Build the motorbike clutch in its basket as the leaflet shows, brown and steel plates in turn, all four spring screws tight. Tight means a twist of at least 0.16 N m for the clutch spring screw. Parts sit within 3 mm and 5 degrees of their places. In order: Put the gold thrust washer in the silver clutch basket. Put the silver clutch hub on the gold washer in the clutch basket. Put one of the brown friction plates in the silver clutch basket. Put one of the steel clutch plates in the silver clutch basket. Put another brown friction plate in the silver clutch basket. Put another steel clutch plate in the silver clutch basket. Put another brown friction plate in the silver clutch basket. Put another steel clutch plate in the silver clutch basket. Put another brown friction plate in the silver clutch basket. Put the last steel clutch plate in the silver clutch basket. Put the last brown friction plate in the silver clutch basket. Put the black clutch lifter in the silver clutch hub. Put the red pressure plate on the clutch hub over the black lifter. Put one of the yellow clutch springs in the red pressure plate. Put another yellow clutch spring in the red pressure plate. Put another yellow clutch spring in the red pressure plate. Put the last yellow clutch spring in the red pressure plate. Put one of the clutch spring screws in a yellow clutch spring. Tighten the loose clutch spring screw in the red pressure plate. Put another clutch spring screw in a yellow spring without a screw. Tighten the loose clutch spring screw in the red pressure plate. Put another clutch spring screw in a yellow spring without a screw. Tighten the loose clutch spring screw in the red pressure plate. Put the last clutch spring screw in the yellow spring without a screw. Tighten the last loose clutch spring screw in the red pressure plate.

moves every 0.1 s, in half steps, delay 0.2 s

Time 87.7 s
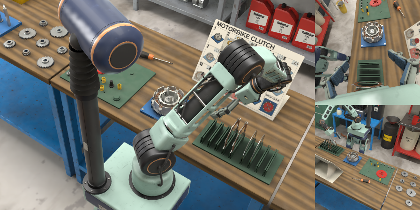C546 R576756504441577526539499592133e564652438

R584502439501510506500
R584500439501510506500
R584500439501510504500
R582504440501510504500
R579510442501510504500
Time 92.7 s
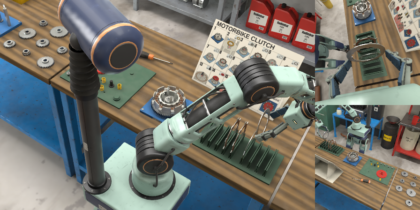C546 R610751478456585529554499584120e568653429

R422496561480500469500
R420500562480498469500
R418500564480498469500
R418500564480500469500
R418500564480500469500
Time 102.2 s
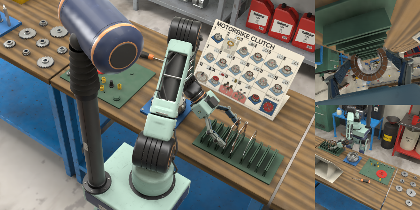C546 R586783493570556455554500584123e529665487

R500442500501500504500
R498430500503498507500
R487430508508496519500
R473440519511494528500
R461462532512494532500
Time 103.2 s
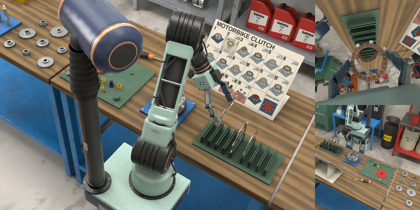C546 R575758502549581468547505588123e527643460

R447502543515492536500
R447502543515492536500
R447502541513494534500
R447500543513494534500
R447502543515494536500
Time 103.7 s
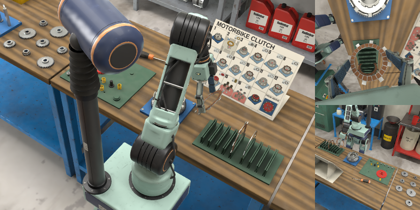C546 R560759513521596483538508592123e529641455

R449502540515494536500
R447502541515492536500
R447502543515492536500
R447502541513494536500
R449502540513494536500
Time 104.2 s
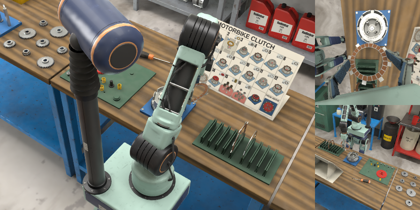C546 R544759526487599497528506596123e538644456

R449504540513494536500
R451510540515494536500
R454530535514494532500
R458550528511494528500
R473560517506498519500
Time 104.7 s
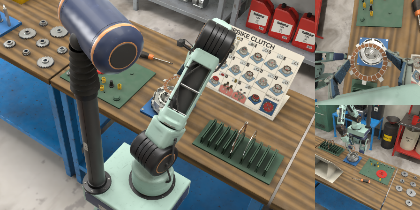C546 R530760537455589507520502598123e551652460

R483562509
R493552503
R496540499
R500524498
R502512498
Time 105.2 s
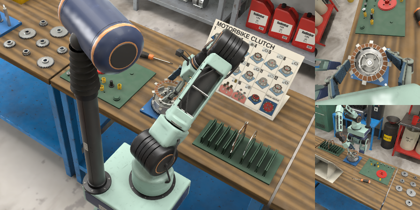C546 R524775541445583510518501598123e559662467

hold
hold
hold
R500502500500498500500
R502504500
R504508499
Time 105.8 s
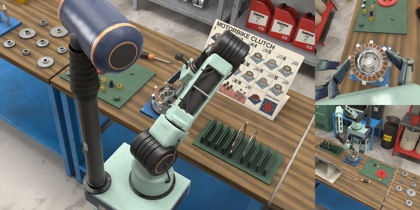C546 R524778541445583510518500598123e559663467

R504508499500500502500
R502508500
R500508500
R498508500
hold
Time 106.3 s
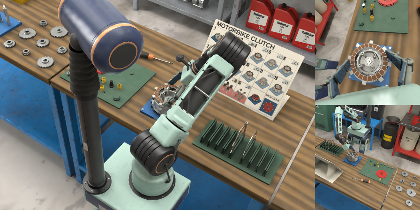C546 R525780541444583510518500598123e561665468

hold
R500500500500500500514
R500500500500500500510
hold
hold
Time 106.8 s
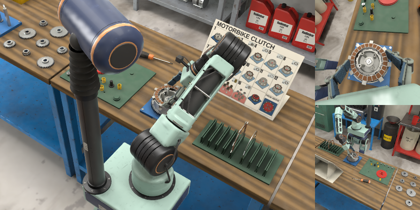C546 R525780541445583510518500598128e561665468

hold
hold
R500468500
R502434500
R503412495
R510412490500502502500
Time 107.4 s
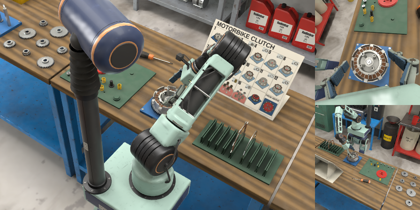C546 R525773541445583510518500598133e559661465

R536428475501506504500
R561448456501510506500
R577474443501510506500
R584492439501510506500
R586500437501510506500
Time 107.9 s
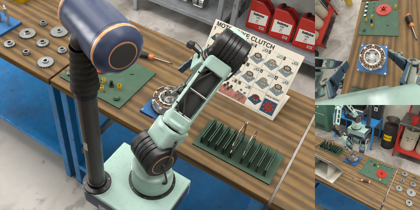C546 R535757534444582514523499597133e557652454

R586502437501510506500
R586502437501510506500
R586502437501510506500
R586500439501510504500
R584500439501510504500
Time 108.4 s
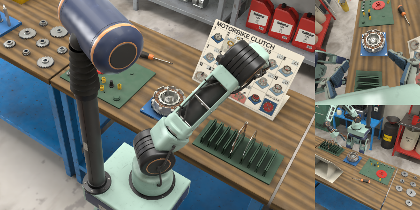C546 R561756515441578522534499594133e564652438

R584500439501510504500
R586502437501510506500
R584502437501510506500
R586502437501510504500
R586500439501510504500
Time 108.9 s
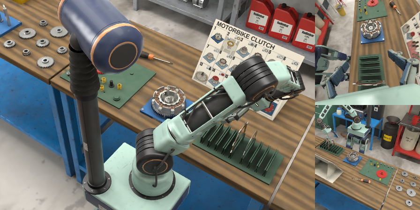C546 R582756499440575529542499591133e570655430

R584502439501510504500
R581510442501510504500
R575520445503510504500
R555542459503508504500
R530560478500506502500
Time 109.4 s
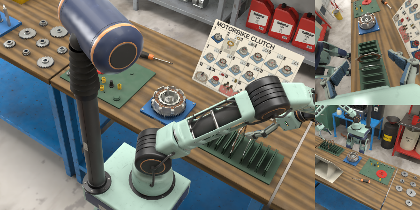C546 R605758482440572536551499586133e579663421

R509568494e523534506
R498566500
R493560503500500500500
R494548503
R496532503
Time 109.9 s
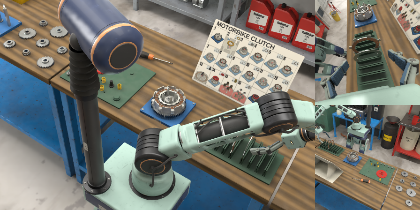C546 R610774478440571538554500584133e587674419

R498516502
hold
hold
hold
R496514501
R490526502500502500500
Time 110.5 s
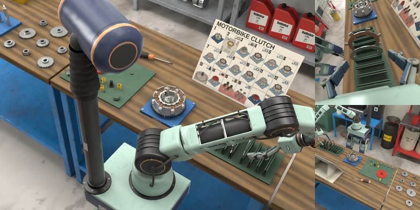C546 R610780479440570538554500584133e589678420

R487530505
R487526507
R493516503
R498504502
hold
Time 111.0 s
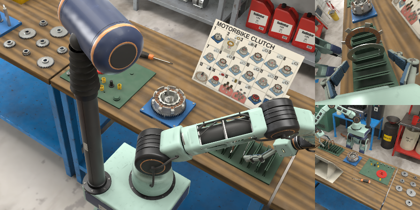C546 R607786479441570539555500584133e590680420

hold
R500500500500500500460
R500500500500500500460
R500500500500500500460
R500500500500500500460
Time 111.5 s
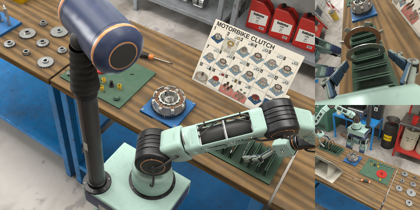C546 R607786480441570539555500584128e590680420

R500500500500500500490
R500500500500500500490
R500500500500500500490
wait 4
R500482500
R500462500
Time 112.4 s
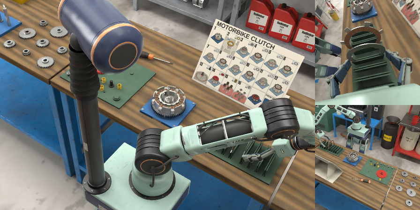C546 R607786480441570539555500584120e590680420

R500454500
R500452498
R500442498498500498500
R500428500497500494500
R500416502492500489500
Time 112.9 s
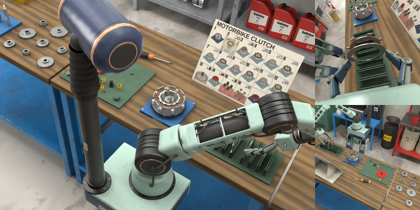C546 R607776480441571539555500584120e587675419

R498412502488500482500
R486416511483498477500
R472422522481498473500
R452442539480500471500
R437466553480500469500
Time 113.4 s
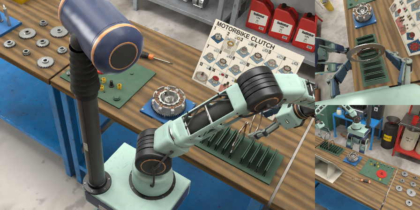C546 R604751482456585529555500584120e567652423

R429486556480498469500
R426494559480498469500
R426498559480500469500
R426500559480500469500
R426502559480500469500
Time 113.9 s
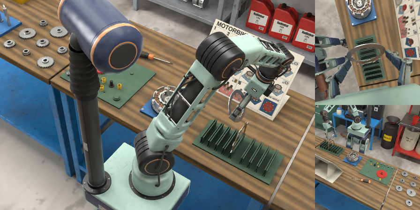C546 R585747498484598510555500584120e542639433

R426502561480500469500
R426500561480498469500
R426500561482498471500
R424504561482500469500
R424508559480500469500
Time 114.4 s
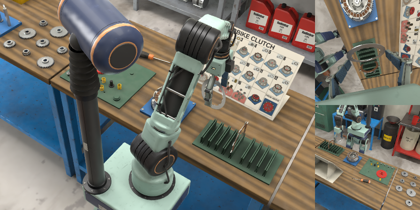C546 R566747512511599493554500584120e533638442

R424514559480500469500
R425522555482500469500
R424532553482500469500
R426540551482500469500
R430546548482500471500
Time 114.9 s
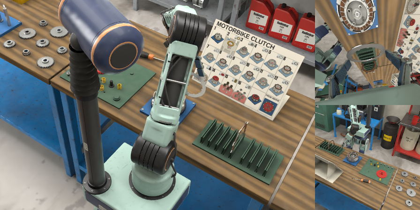C546 R545751528539588475554500584120e528647466

R435550543483498473500
R451556530488498480500
R469560518494498489500
R489552508
R498546502500500500500
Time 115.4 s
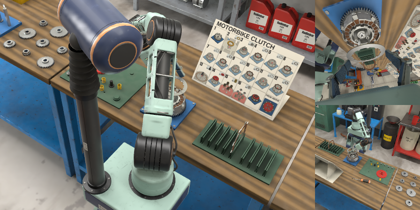C546 R528767540559571462554500584120e512672495

R500540500
R500536498
R500524498
R500512500
hold
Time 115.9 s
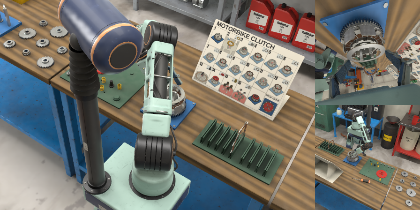C546 R528777540559571462554500584120e511678499

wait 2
R500502500
R498504498
R496508499
R496508499
R498510500
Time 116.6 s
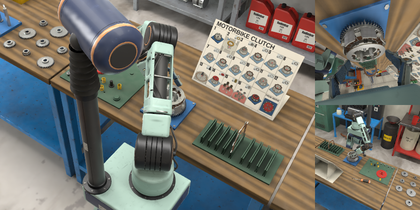C546 R527778540559571462554500584120e511678499

R500510500
R500510500
R500508500
R500506500
hold
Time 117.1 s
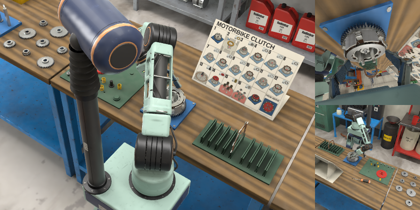C546 R527781540559571462554500584120e511680500

hold
hold
R500500500500500500514
R500500500500500500513
hold
